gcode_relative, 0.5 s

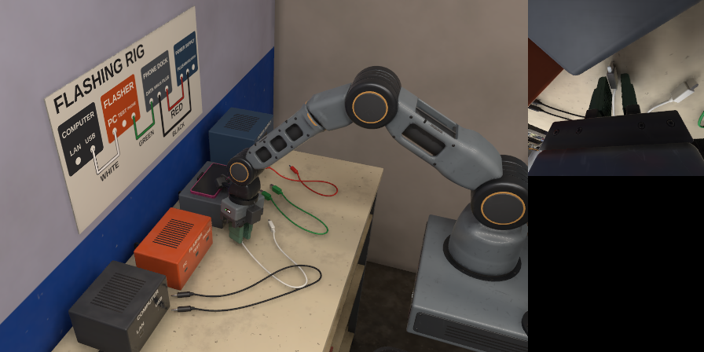R 602 44 25, 6 13 -99, -39 -91 -14, 18. Base. Camera 207 938 871, 29 -77 -57, -94 -35 0

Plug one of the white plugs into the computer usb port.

G91 G1 X-3.4 Y-6.3 Z-4.1
